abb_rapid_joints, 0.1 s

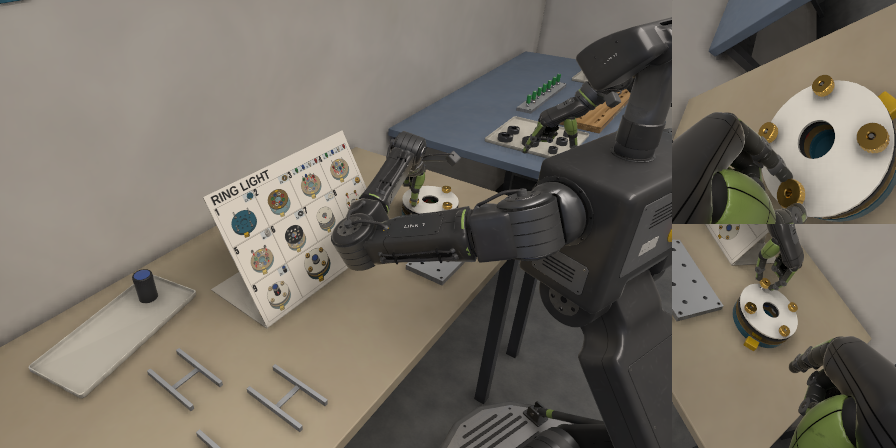R joints 89 85 -66 137 102 -68 10, 328 -231 1040, 0 2 -100, 71 71 1, 72, tips 15 -12 123, 15 105 124, 7 44 75, -10 40 67, -21 39 59. L joints 64 34 -62 105 61 -71 17, 501 53 914, 1 -1 -100, -69 72 -1, 10, tips 15 -29 124, 15 -64 126, 7 -44 64, -10 -42 57, -22 -41 52. Torso joints 384. Base. Camera -379 850 1614, 71 -44 -55, -54 -84 -2
T_ROB_R: MoveAbsJ [89.1,85.2,-65.8,137.1,101.9,-68.4,9.9], vmax, fine, tool0;
T_ROB_R: g_MoveTo 71.6;
T_ROB_R: Set_thumb [15.3,-12.0,123.0];
T_ROB_R: Set_index [14.9,105.4,123.6];
T_ROB_R: Set_middle [6.6,43.7,74.9];
T_ROB_R: Set_ring [-10.3,39.9,66.5];
T_ROB_R: Set_little [-21.1,38.7,59.3];
T_ROB_L: MoveAbsJ [63.6,34.2,-61.9,104.8,60.7,-70.6,16.7], vmax, fine, tool0;
T_ROB_L: g_MoveTo 9.7;
T_ROB_L: Set_thumb [14.9,-29.2,124.2];
T_ROB_L: Set_index [15.2,-63.8,125.9];
T_ROB_L: Set_middle [6.8,-44.0,64.2];
T_ROB_L: Set_ring [-9.9,-42.0,57.2];
T_ROB_L: Set_little [-21.8,-41.5,52.0];
Set_torso [384.5];
Set_base [0.0,0.0,0.0];

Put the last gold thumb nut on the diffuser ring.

T_ROB_R: g_MoveTo 71.7;
T_ROB_R: Set_thumb [15.8,-12.1,122.9];
T_ROB_R: Set_index [14.7,105.7,124.2];
T_ROB_R: Set_middle [6.6,43.7,74.8];
T_ROB_R: Set_ring [-10.4,39.9,66.5];
T_ROB_R: Set_little [-20.9,38.7,59.3];
T_ROB_L: MoveAbsJ [63.5,34.1,-62.0,104.7,60.5,-70.5,16.6], vmax, fine, tool0;
T_ROB_L: g_MoveTo 0.0;
T_ROB_L: Set_thumb [15.2,-36.0,122.5];
T_ROB_L: Set_index [16.2,-56.6,124.2];
T_ROB_L: Set_middle [6.7,-44.0,64.2];
T_ROB_L: Set_ring [-10.0,-42.2,57.0];
T_ROB_L: Set_little [-21.6,-41.5,51.9];
Set_base [-0.1,0.1,0.0];
